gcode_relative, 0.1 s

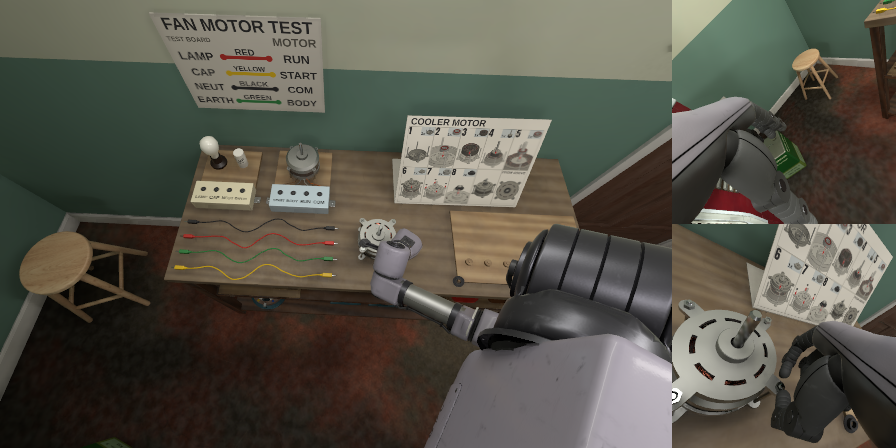R 215 -419 76, -1 0 -100, -8 -100 0, 6, tips 15 31 108, 22 60 109, 5 44 65, -12 42 58, -28 39 53. L 265 415 198, 0 0 -100, -99 -14 0, 96, tips 15 12 123, 26 -105 124, 5 -106 125, -16 -106 122, -40 -102 103. Base. Head -57 65. Camera 193 -51 953, 23 -35 -91, -84 -54 0

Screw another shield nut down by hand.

T1 G91 G1 X0.5 Y-0.2 Z-0.1 A0.2 B0.1 C12.7 S8.0
T1 M100 (middle) 0.0 0.0 2.6
T1 M100 (ring) 0.1 -0.4 2.1
T1 M100 (little) 0.1 -0.4 1.7
